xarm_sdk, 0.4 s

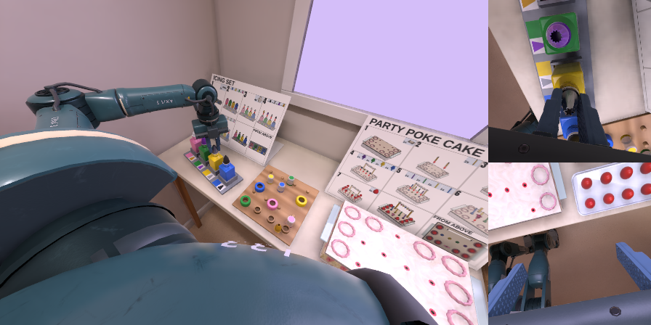R 300 -361 293, 0 0 -100, 0 -100 0, 110. L 390 426 129, 0 0 -100, 86 -51 0, 20. Base. Head 38 46. Camera 93 50 534, 55 43 -72, 62 -79 0
right.set_servo_cartesian([300.3, -361.0, 292.7, -180.0, 0.0, 0.0])
right.set_gripper_position(850)
left.set_servo_cartesian([390.2, 425.5, 128.6, 179.9, 0.1, 59.0])
left.set_gripper_position(151)
base.move(0.0, 0.0, 0.0)
head.move(38.0, 46.1)

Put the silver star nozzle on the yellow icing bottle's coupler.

right.set_servo_cartesian([300.3, -360.9, 292.7, -180.0, 0.0, 0.0])
left.set_servo_cartesian([390.3, 425.5, 128.6, 179.9, 0.1, 59.0])
left.set_gripper_position(252)
base.move(0.0, -0.2, 0.0)
head.move(37.9, 46.1)
